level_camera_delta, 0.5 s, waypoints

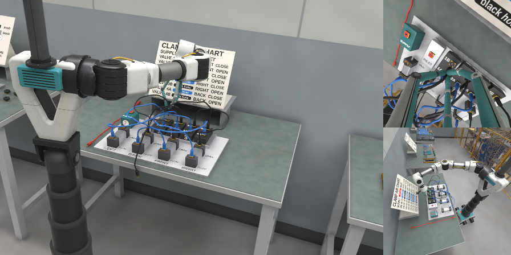R -73 818 1683, -23 96 -18, 95 18 -27, 2, tips 0 -8 200, 6 2 199, -6 5 200. Base. Camera 1803, 2 48 87, 100 -5 0

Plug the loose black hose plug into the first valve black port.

R500509502498500499498t500509496i490496497m511491496 B500500500
